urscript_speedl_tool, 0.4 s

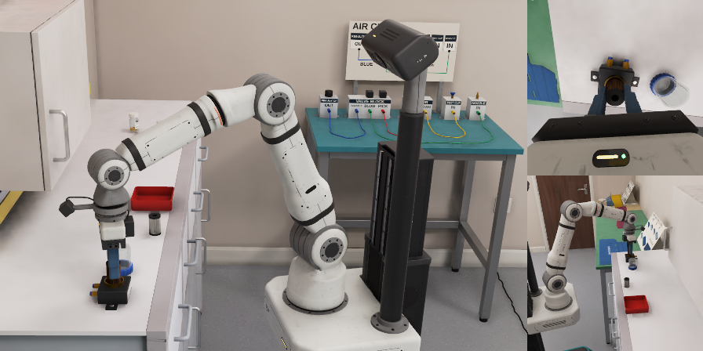R -294 758 1363, 0 100 0, -26 0 96, 28. Camera 825, 1 37 93, 100 -3 0

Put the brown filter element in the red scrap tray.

speedl(in_tool([-0.003, 0.007, -0.076, 0.00, 0.00, 0.02]), a=5)
rq_move(212)
